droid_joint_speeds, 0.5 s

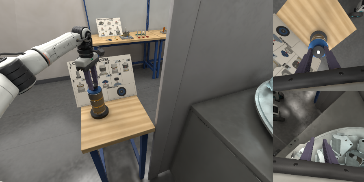R joints 95 69 -74 95 -83 96 -57, 490 -373 302, 20 16 -97, 98 -10 18, 29. L joints 88 48 -74 47 -101 99 -80, 568 490 209, 0 1 -100, -98 -20 0, 41. Torso joints 403. Base. Camera 149 37 588, 73 34 -59, 42 -91 0

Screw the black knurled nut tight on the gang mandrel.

[0.00, 0.00, 0.00, 0.00, 0.00, 0.00, 0.00, 0.77, 0.02, 0.01, -0.06, 0.00, 0.06, -0.03, -2.09, 0.74, 0.000, 0.000, 0.000, 0.000]
